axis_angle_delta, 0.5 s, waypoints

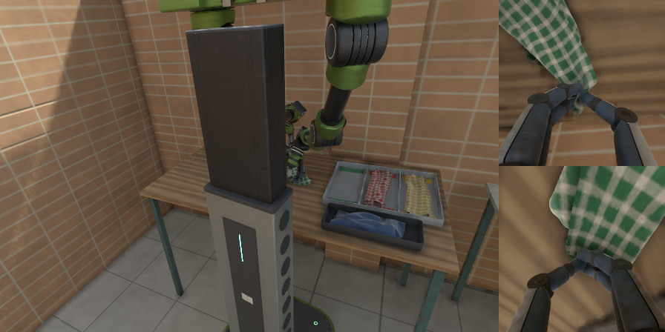R 436 110 17, 2 -1 -100, 93 -37 2, 0, tips 0 -3 141, 12 2 144, -12 4 144. L 616 252 104, 4 0 -100, 6 100 0, 0, tips 0 4 141, 12 -7 145, -12 -6 145. Base. Camera -681 -432 771, 71 53 -47, 56 -83 -8

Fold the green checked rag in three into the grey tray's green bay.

right position: -1.6 -1.5 1.8; thumb: 0.0 1.5 -0.8; index: 0.0 -1.0 -0.6; middle: 0.0 -1.3 -0.6
left position: -1.8 -1.4 0.2; thumb: 0.0 -1.6 -0.9; index: 0.0 1.5 -0.7; middle: 0.0 1.4 -0.7
base: 0.0 0.0 0.0
